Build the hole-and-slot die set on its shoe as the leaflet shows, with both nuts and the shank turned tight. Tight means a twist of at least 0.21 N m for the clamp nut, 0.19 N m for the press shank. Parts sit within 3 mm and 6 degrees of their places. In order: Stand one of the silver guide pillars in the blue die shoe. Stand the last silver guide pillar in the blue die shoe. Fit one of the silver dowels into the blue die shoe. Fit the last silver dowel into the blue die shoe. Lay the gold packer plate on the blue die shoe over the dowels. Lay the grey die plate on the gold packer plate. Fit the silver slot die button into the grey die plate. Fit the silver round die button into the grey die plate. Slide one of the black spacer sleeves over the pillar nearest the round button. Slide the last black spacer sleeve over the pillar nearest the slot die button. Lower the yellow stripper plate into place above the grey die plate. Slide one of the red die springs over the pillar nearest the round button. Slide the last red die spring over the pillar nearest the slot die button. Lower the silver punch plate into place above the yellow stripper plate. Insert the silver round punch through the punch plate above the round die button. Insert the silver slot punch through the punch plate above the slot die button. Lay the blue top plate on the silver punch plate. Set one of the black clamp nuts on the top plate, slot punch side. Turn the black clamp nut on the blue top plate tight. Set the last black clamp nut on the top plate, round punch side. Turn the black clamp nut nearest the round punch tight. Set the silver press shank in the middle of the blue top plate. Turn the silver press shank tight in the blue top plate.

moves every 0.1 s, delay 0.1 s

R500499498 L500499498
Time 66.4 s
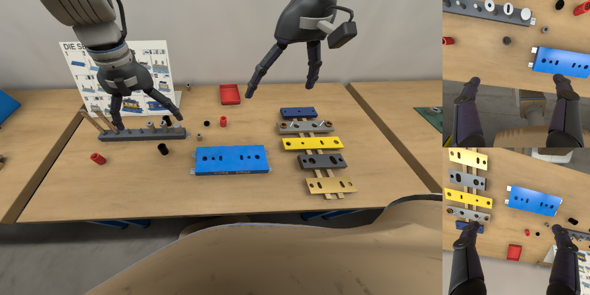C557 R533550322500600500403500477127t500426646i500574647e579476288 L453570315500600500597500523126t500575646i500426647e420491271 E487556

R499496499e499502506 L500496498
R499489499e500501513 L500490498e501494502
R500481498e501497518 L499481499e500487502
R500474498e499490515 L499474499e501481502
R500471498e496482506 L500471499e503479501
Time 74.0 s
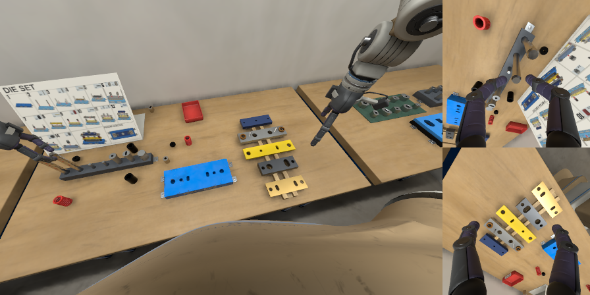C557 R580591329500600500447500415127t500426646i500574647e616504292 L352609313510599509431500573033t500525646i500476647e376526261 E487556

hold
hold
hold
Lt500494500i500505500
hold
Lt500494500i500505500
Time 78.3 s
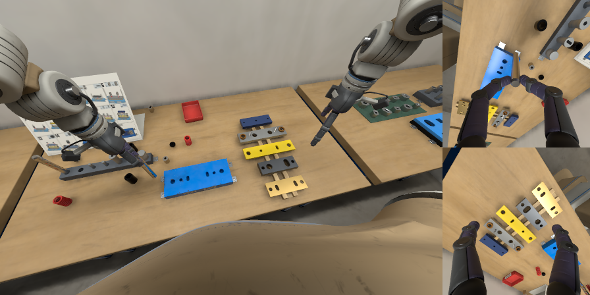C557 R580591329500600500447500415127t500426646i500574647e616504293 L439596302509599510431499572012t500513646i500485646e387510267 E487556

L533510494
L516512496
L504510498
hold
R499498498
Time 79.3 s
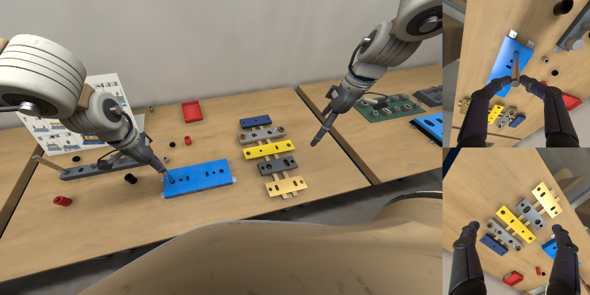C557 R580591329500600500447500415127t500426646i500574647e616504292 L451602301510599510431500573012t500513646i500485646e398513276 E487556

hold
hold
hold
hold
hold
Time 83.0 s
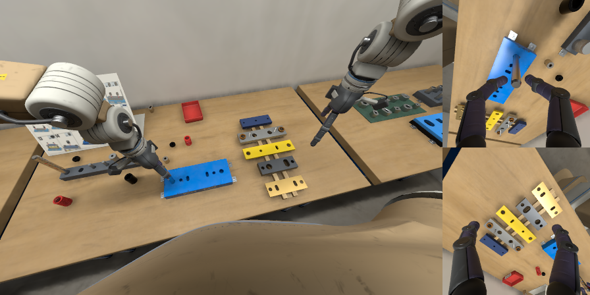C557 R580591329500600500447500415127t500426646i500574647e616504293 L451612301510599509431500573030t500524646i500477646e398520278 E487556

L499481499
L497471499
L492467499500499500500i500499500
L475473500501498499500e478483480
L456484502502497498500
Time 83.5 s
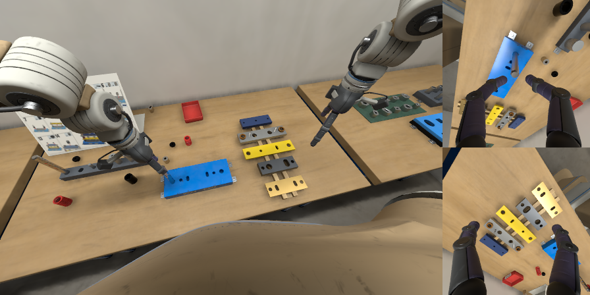C557 R580591329500600500447500415127t500426646i500574647e616504293 L450602301510599509431500572032t500524646i500476646e396513275 E487556

L445493502503497497500
L443497503503496497500
L444499503503496498500
L445499503503496498500
L444499503504496498500e473508464
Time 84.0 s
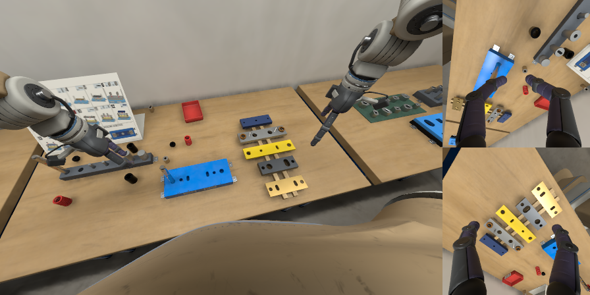C556 R580591329500600500447500415127t500426646i500574647e616504293 L425597303514598515427500568032t500525646i500476646e377514258 E487556

L445499503504496498500
L444498503503496498500
L444498503503496498500
L445498503504497499500
L446499503504497499500
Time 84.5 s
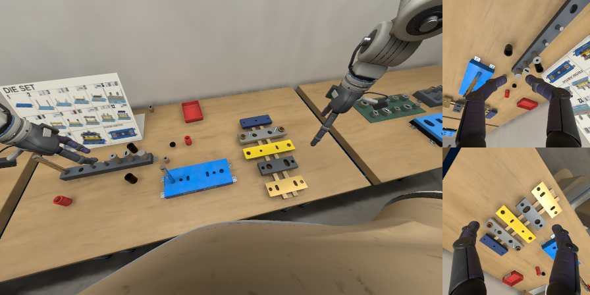C556 R580591329500600500447500415127t500426646i500574647e616504293 L395597305517596521422500563032t500525646i500476646e365519240 E487556

L446499503503496499500
L445499503503496498500
L445498503503496498500
L445498503504496498500e502499506
L445498504504496499500
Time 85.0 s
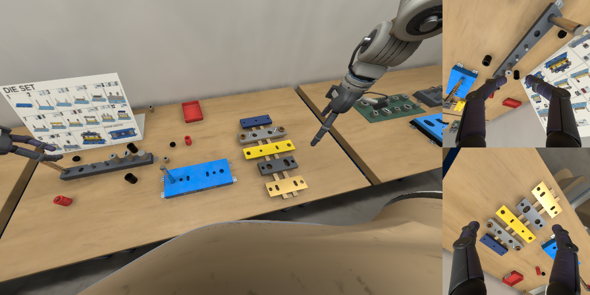C556 R580591329500600500447500415127t500426646i500574647e616504293 L367597307520594528419500558032t500525646i500476646e362523235 E487556

L446499504503496499500
L453503504503496499500
L462506503503497499500
L478509502
L492510501501499501500
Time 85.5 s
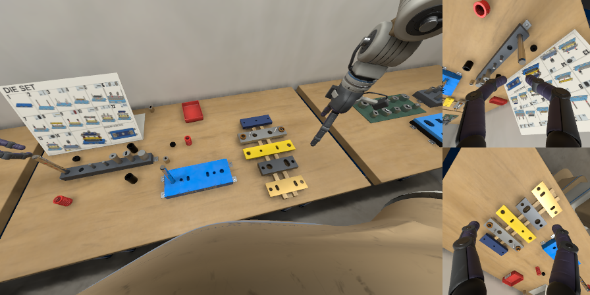C556 R580591329500600500447500415127t500426646i500574647e616504293 L341599309522591534415501553032t500525646i500476646e366524246 E487556

L500507499
hold
hold
hold
hold
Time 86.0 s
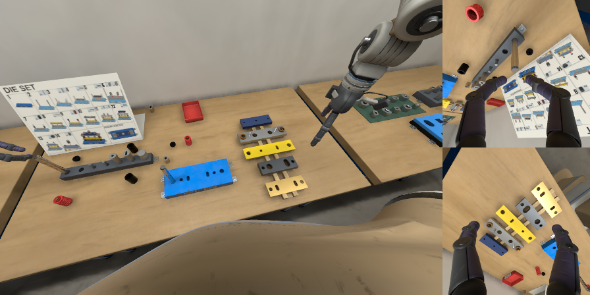C556 R580591329500600500447500415127t500426646i500574647e616504293 L339602310521591535415500552032t500525646i500476646e367527247 E487556

hold
L502498499
L504498499
hold
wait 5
L501504499
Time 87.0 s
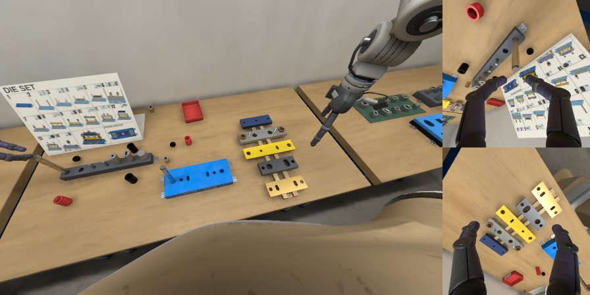C556 R580591329500600500447500415127t500426646i500574647e616504293 L339602310521591535415500552032t500525646i500476646e366527247 E487556

L501511499
L501516499
L501516499
L501514499
L501510499500500500500
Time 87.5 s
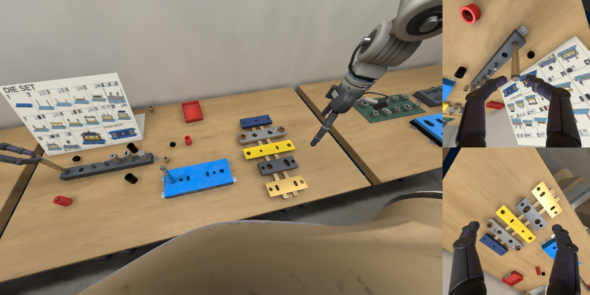C556 R580591329500600500447500415127t500426646i500574647e616504293 L339609310521591535415500552032t500525646i500476646e366530247 E487556

L501505499
hold
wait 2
Lt500496500i500504500
hold
Lt500496500i500504500
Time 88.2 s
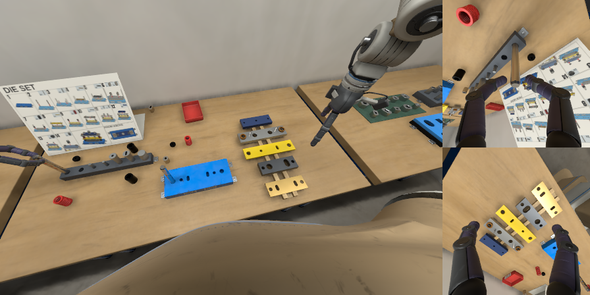C556 R580591329500600500447500415127t500426646i500574647e616504293 L339611310521591535415500552031t500524646i500476646e367532248 E487556

Lt500496500i500504500
Lt500496500i500504500
Lt500496500i500504500
Lt500496500i500504500
Lt500496500i500504500
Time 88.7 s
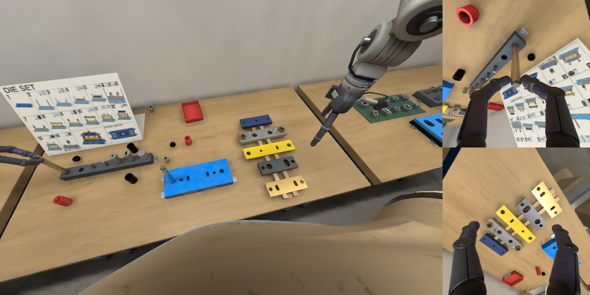C556 R580591329500600500447500415127t500426646i500574647e616504293 L339611310521591535415500552016t500516646i500483647e367532248 E487556

Lt500499500i500501500
Lt500494497i500511495
Lt500487494i500521490
Lt500483492i500526487
Li500525488
L502498498
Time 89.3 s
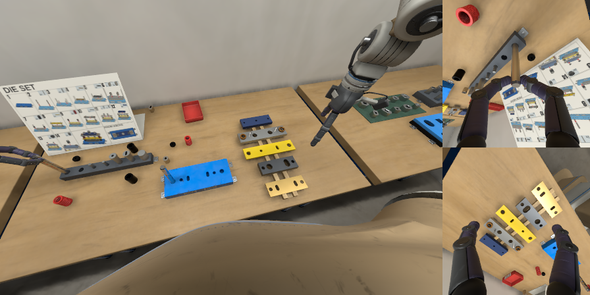C556 R580591329500600500447500415127t500426646i500574647e617504293 L339611310521591535415500552012t500514645i500485646e367532248 E487556

Lt500489495i500517493
Lt500493498i500510497
hold
Li500511496
Lt500493497
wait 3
L501494499
L501486499
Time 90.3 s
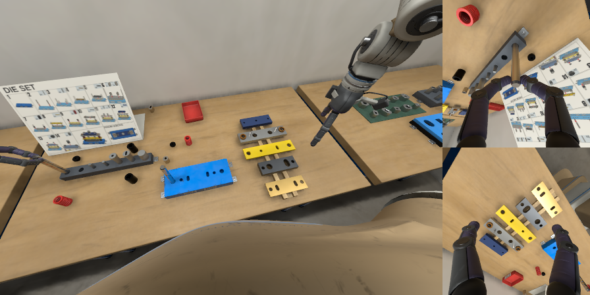C556 R580591329500600500447500415127t500426646i500574647e616504293 L339611310521591535415500552013t500514646i500485646e366532248 E487556

L502477499t500492497i500513495
L503471498t500490496i500515494
L508463498500501501500t500488495i500518492
L519457499500503500500t500486494i500520491
L535462499499505500500t500485493i500523489
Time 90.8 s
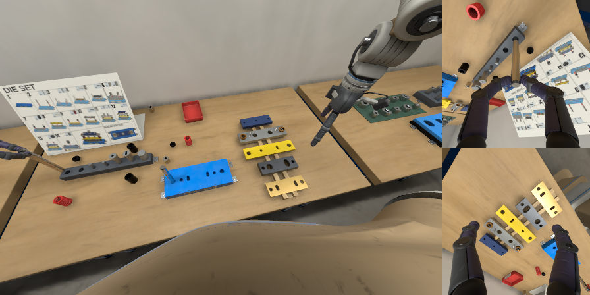C557 R580591329500600500447500415127t500426646i500574647e617504293 L342596310521591535416499554012t500514645i500485646e366523245 E487556

L549476499499507500500t500483492i500525488
L557490499500508500500
L559497499500508499500
L560500500500509499500
L560501500500509499500
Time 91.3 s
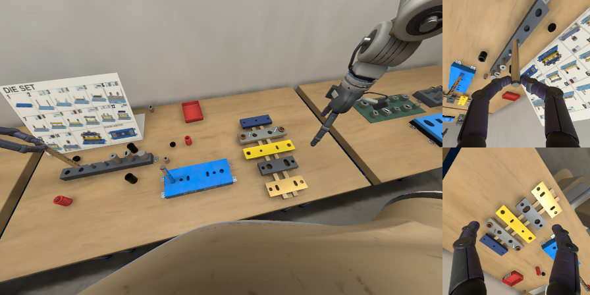C556 R580591329500600500447500415127t500426646i500574647e616504293 L366591310524592531422499563012t500514645i500485646e363521236 E487556

L561501500500509499500
L560501499500509499500
L560501500500509499500
L560501500500508498500
L560501500500508498500e510497523
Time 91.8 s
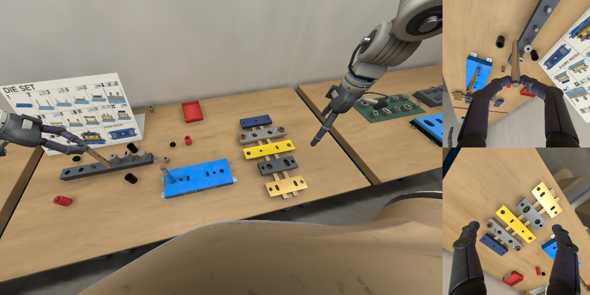C556 R580591329500600500447500415127t500426646i500574647e616504293 L397592311529592527433499574012t500514645i500485646e364522238 E487556

L560501499500509499500e512493525
L559501499500509499500
L558501500500508499500
L560501500500508499500
L559501499500508499500
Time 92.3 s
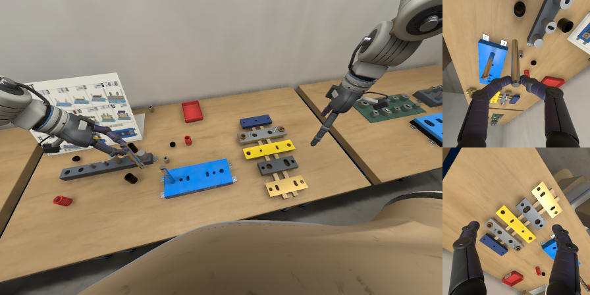C556 R580591329500600500447500415127t500426646i500574647e616504293 L427594311533592523444500583012t500514645i500485646e370520251 E487556

L558501499500509499500
L558501499500509499500e533498535
L557500500500508500500e537497534
L557500499500508500500e541497532
L559501499501508499500e542499529
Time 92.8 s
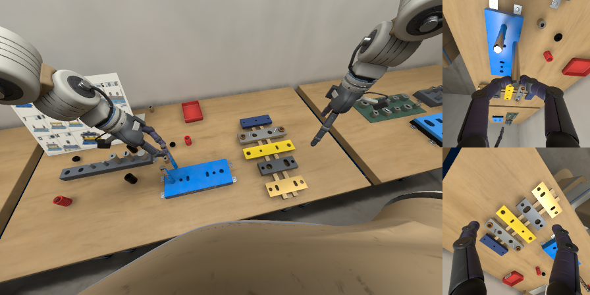C557 R580591329500600500447500415127t500426646i500574647e616504292 L457595312536592517457500590012t500514645i500485646e385519269 E487556

L558501499501508499500
L557500499500508499500
L556500500500508499500
L553502500501508500500
L546506499501507500500
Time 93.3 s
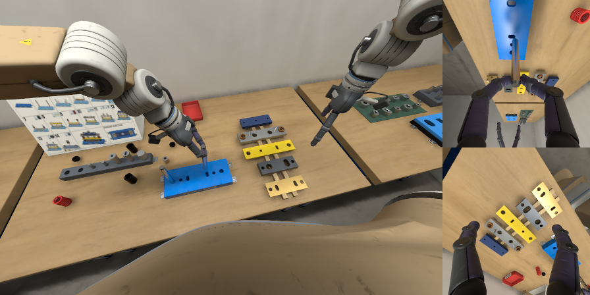C557 R580591329500600500447500415127t500426646i500574647e616504292 L488597312538592511471501596012t500514645i500485646e409519283 E487556

L534509499501505499500
L515511499
L503509499
L499504499
L499499498500500500500
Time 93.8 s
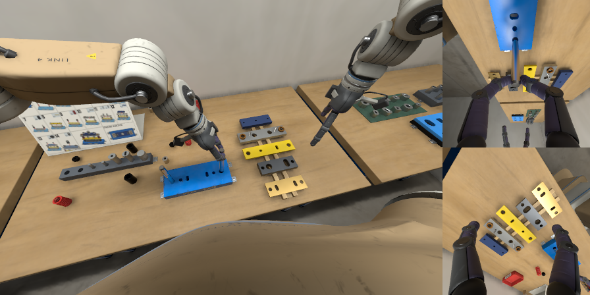C557 R579591329500600500447500415127t500426646i500574647e615504292 L499602312539591509477500597012t500514645i500485646e422523286 E487556

L499498498
hold
hold
hold
hold
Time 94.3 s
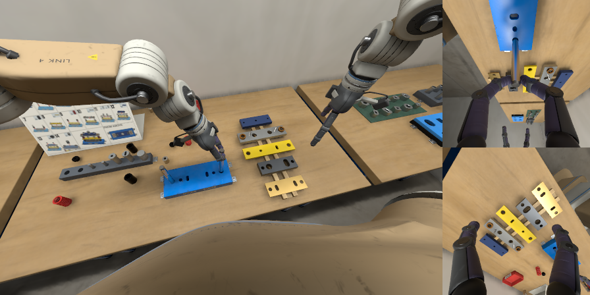C557 R580591329500600500447500415127t500426646i500574647e615504292 L499602312539592509477500597012t500514645i500485646e423523287 E487556

hold
hold
hold
L497498498
hold
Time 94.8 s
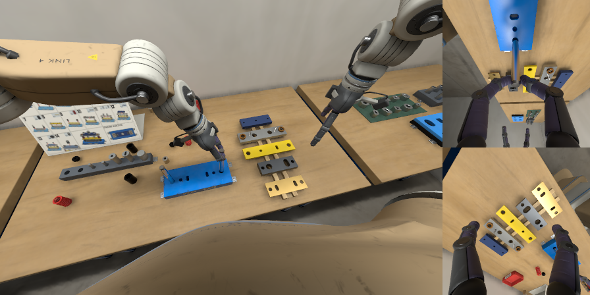C557 R580591329500600500447500415127t500426646i500574647e615504292 L499602312539592509477500597012t500514645i500485646e423523287 E487556

hold
hold
hold
hold
hold
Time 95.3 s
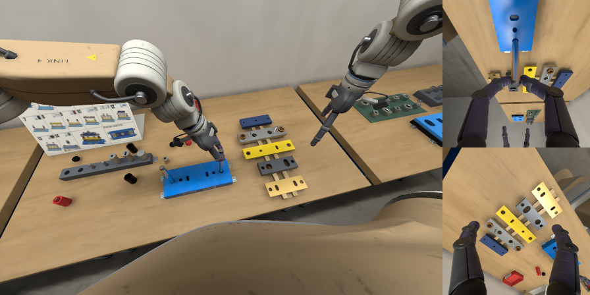C557 R580591329500600500447500415127t500426646i500574647e615504292 L499602312539592509477500597012t500514645i500485646e422523286 E487556

L499501499
L499504499500500501500
L499505499
L499504499
L499503499500500500500
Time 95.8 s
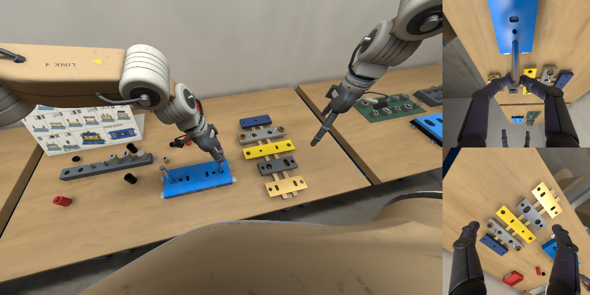C557 R580591329500600500447500415127t500426646i500574647e615504292 L499605312538592509477500597012t500514645i500485646e423524287 E487556

L498503499
L498503498
hold
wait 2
L499499499
L499495498
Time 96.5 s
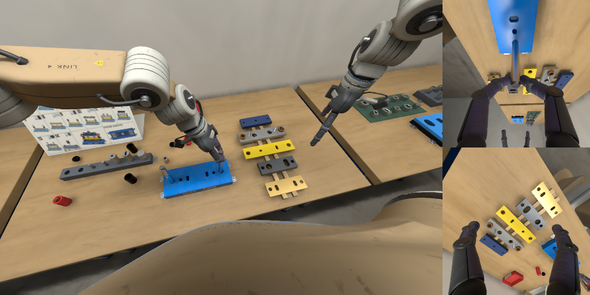C556 R580591329500600500447500415127t500426646i500574647e615504293 L499605313539592509477500597012t500513645i500485646e423525287 E487556

L499493498
L500491498
hold
L499496498
hold
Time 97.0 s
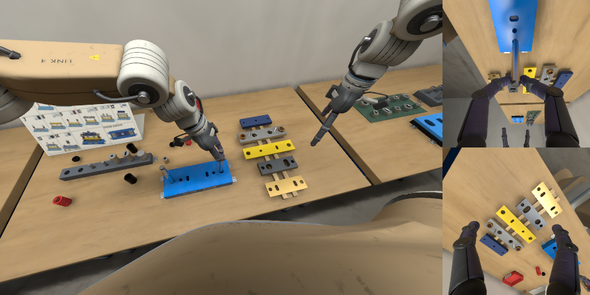C557 R580591329500600500447500415127t500426646i500574647e615504292 L499603312538592509477500597012t500514645i500485646e423524287 E487556

hold
hold
hold
hold
L499498499500500499500
L499498499500500498500
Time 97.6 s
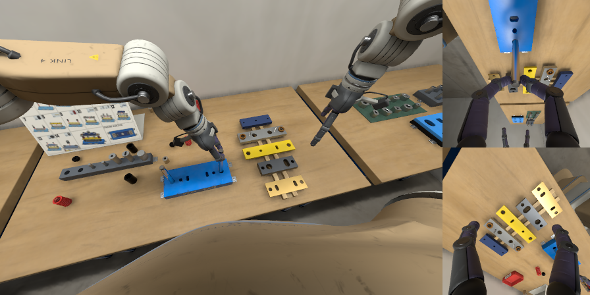C557 R580591329500600500447500415127t500426646i500574647e616504292 L499603312538592509477500597012t500514645i500485646e423524287 E487556

L499498499500500498500
hold
hold
hold
hold
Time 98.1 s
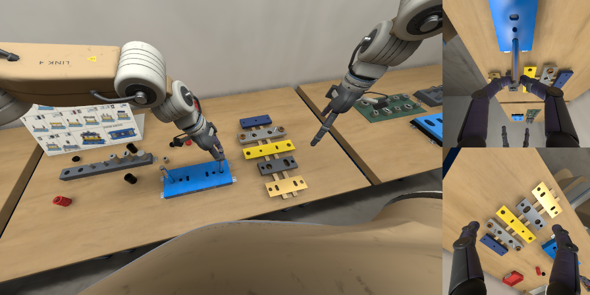C557 R580591329500600500447500415127t500426646i500574647e616504292 L499603313540591509477501597012t500514645i500485646e422524287 E487556

hold
L499500498
L499502497
L499504498e504499500
L499504498e504499500
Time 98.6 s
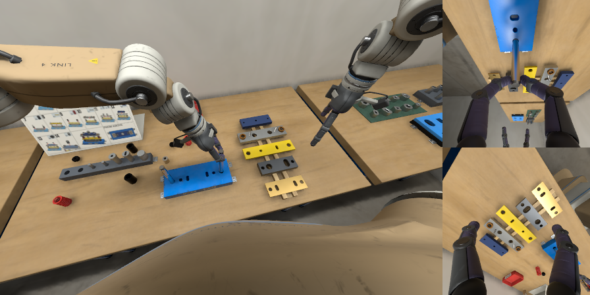C557 R580591329500600500447500415127t500426646i500574647e616504292 L499604312540591508477501597012t500514645i500485646e422525287 E487556

L499503499500500500500e502504501
L499502498e502505501
hold
hold
L499498499500500500500
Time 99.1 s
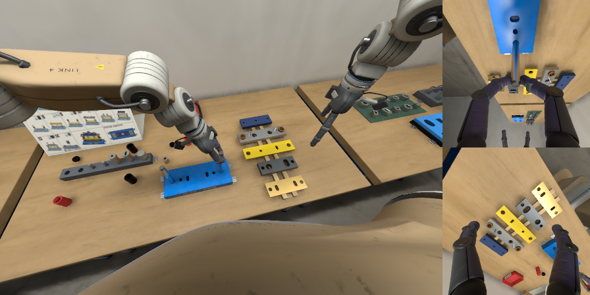C557 R580591329500600500447500415127t500426646i500574647e616504292 L499606312540591508477501597012t500514645i500485646e422526287 E487556

hold
hold
L499503498
L499508498
L499509498
L499507499
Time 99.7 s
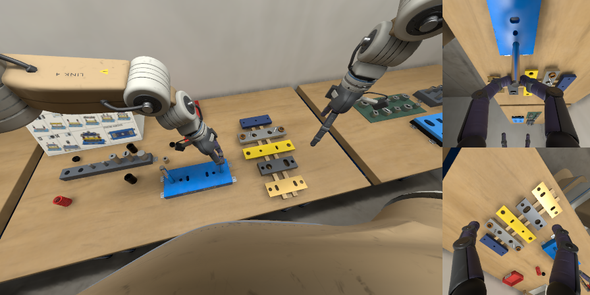C557 R580591329500600500447500415127t500426646i500574647e616504292 L499609312540591508477501597012t500514645i500485646e422527287 E487556

L499503499
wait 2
L499499498t500488495i500519492
Lt500496499i500507498
Lt500501500i500499500
Lt500503500i500497500
Lt500505500i500495500
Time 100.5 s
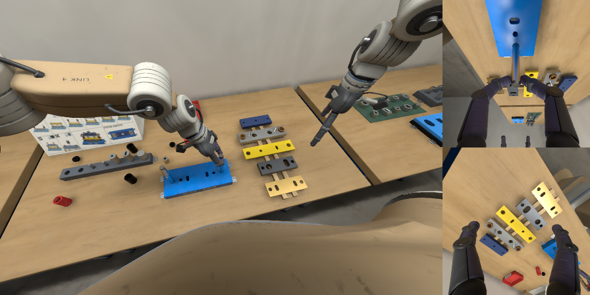C557 R580591329500600500447500415127t500426646i500574647e615504293 L499611312540591508477501597014t500515646i500484646e422529287 E487556

Lt500508500i500493500
Lt500506500i500495500
hold
hold
hold
L499491499i500501500
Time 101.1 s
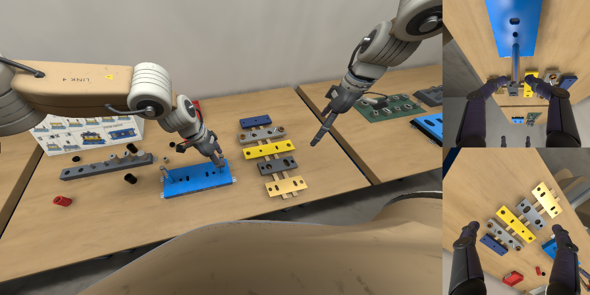C557 R580591329500600500447500415127t500426646i500574647e615504293 L499611312540591508477501597030t500523646i500477646e422529287 E487556

L498482499t500496499i500507498
L493472499499497500500t500501500i500501500
L485468499498493501500t500495499i500508498
L469481499496485502500t500501501i500498501
L454497499493478503500
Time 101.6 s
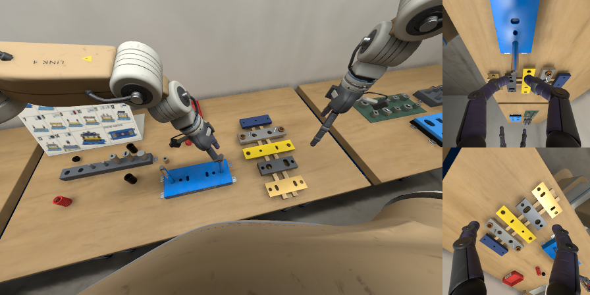C557 R580591329500600500447500415127t500426646i500574647e615504292 L496601312539592509472502596024t500522645i500481646e419523286 E487556

L446506500492474503500t500502501e465500491
L445508501492473503500
L445508501492473504500
L446508500492474504500
L446509500492474504500
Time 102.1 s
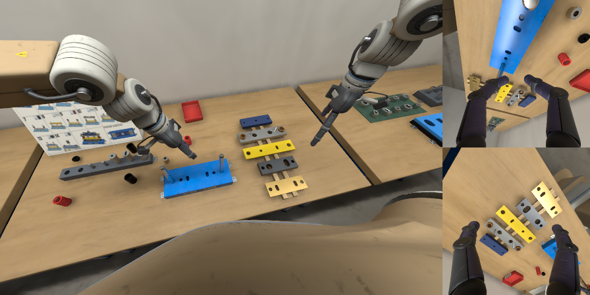C557 R580591329500600500447500415127t500426646i500574647e616504292 L467604313528595512430512571027t500522646i500479646e399523280 E487556

L446509500492474504500
L446509500492474504500
L446508501493474503500
L446508501494474503500
L446508500494473504500e482502487
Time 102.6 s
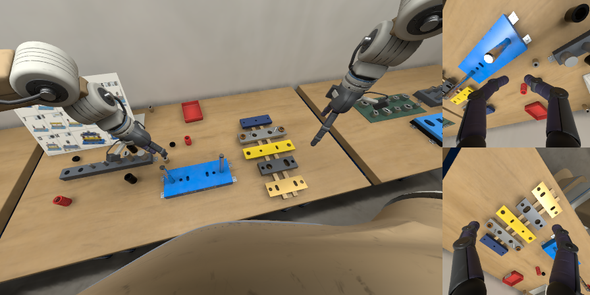C557 R580591329500600500447500415127t500426646i500574647e616504292 L442608314519598510407514534027t500522646i500479646e389525274 E487556

L446509500496473504500e482502486
L447508501499473504500e483502485
L446508500500473504500
L446508500500472504500
L446509500499473504500
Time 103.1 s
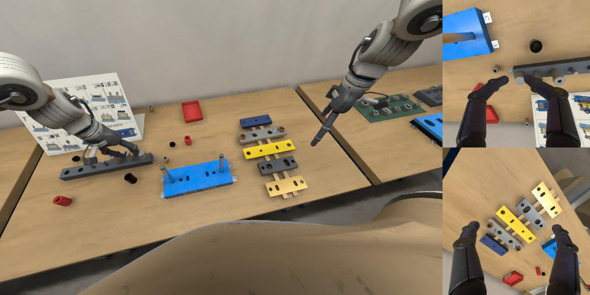C557 R580591329500600500447500415127t500426646i500574647e616504292 L414613315508599511402510486027t500522646i500479646e379527265 E487556

L446509501499472504500
L447508501500473504500
L446508501500472504500
L447508501500473504500
L449509501500474504500
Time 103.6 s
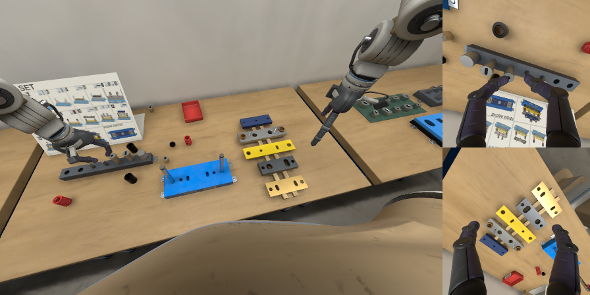C557 R580590329500600500447500415127t500426646i500574647e616504292 L386618315497599510420503440027t500522646i500479646e374531260 E487556

L455511500500476503500
L464513500500481503500
L479514500500489502500
L493512500
L499506499
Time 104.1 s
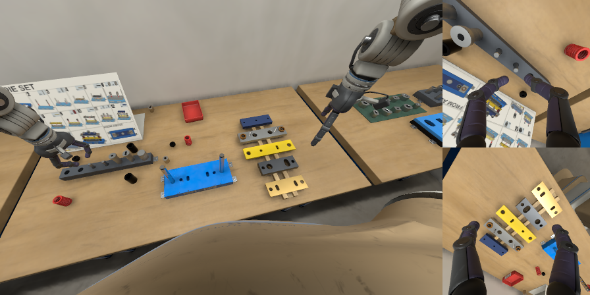C557 R580590329500600500447500415127t500426646i500574647e616504292 L365625316489599506447500415027t500522646i500479646e375536261 E487556

L500502499501500501500
hold
hold
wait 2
L502498499
hold
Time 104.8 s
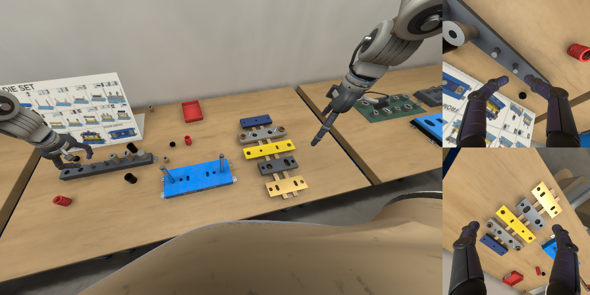C557 R580590329500600500447500415127t500426646i500574647e616504292 L365627316488599507448500415027t500522646i500479646e375537261 E487556

hold
hold
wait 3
L501504498e503501504
L501510498e504504504
L501514498e504508505
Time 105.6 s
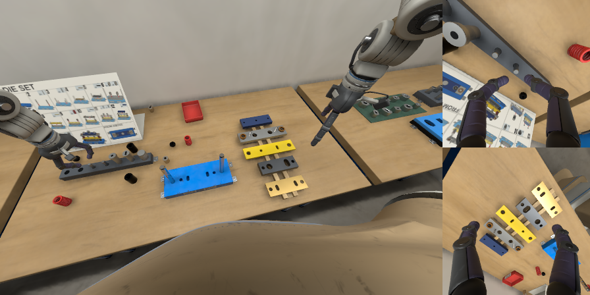C557 R580590329500600500447500415127t500426646i500574647e616504292 L365628316488599507448500415027t500522646i500479646e375537262 E487556

L501516498e504511503
L501513499e505508504
L500509499
L500504499
hold
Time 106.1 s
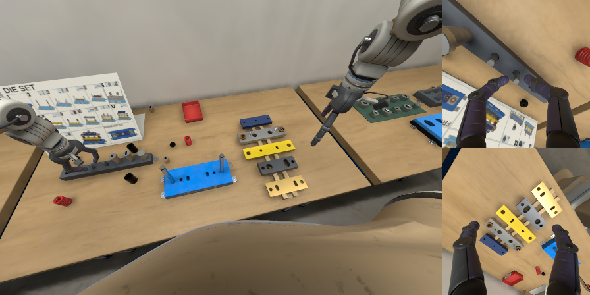C557 R580591329500600500447500415127t500426646i500574647e616504293 L365635316488599507448500415027t500522646i500479646e377541263 E487556

hold
Lt500495500i500505500
hold
Lt500495500i500505500
Lt500495500i500505500
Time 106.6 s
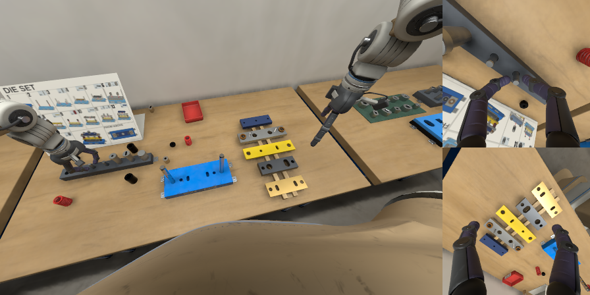C557 R580591329500600500447500415127t500426646i500574647e616504292 L365636316488599507448500415019t500518646i500483646e377541263 E487556

Lt500495500i500505500
Lt500495500i500505500
Lt500495500i500505500
Lt500497499i500504499
Lt500494497i500509496
Lt500491495i500515493
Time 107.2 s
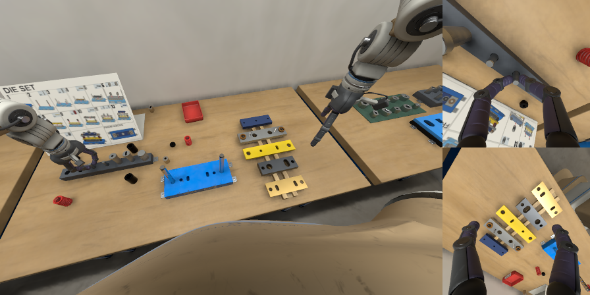C557 R580591329500600500447500415127t500426646i500574647e616504293 L365636316488599507448500415009t500512647i500487647e377541263 E487556

hold
Lt500490496i500515494
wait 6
L501497498
L501491498
L500483499
